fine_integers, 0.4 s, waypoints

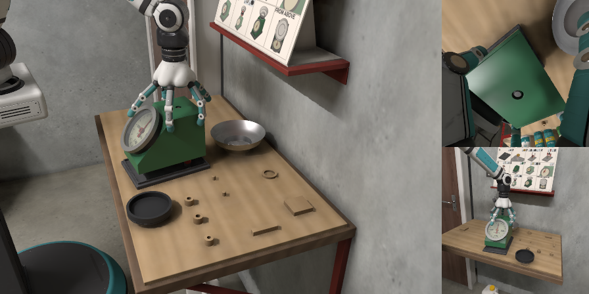R 443 -354 162, -4 -1 -100, -5 -100 2, 129, tips 0 -76 147, 111 -36 129, 40 58 147, -40 58 147, -110 -35 131. Base. Camera 55 -1219 604, 45 74 -50, 85 -52 -1
44289,-35372,16208,31259,-756,-577,12873,0,-7578,14661,11135,-3641,12941,4002,5821,14702,-4008,5821,14719,-10970,-3536,13125,0,0,0

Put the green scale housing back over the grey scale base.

44281,-35369,15853,31274,-744,-789,11461,0,-4646,14678,11158,-3640,12922,3051,3329,14605,-3096,3267,14593,-10920,-3515,13167,20,65,0
